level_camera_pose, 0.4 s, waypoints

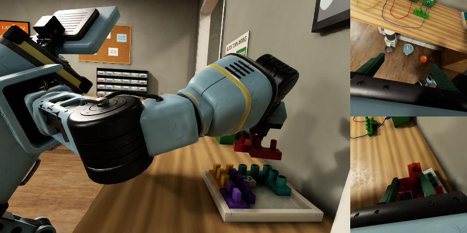R 204 130 565, 11 71 69, 99 0 -15, 48. L -489 5 1056, 72 69 6, 8 0 -100, 110. Base. Camera 269, 1 16 99, 100 -6 0
R551533391511571569599500485048 L378501514572569506508500400110 B500500500

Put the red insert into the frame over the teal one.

R556540376495571570600499508038
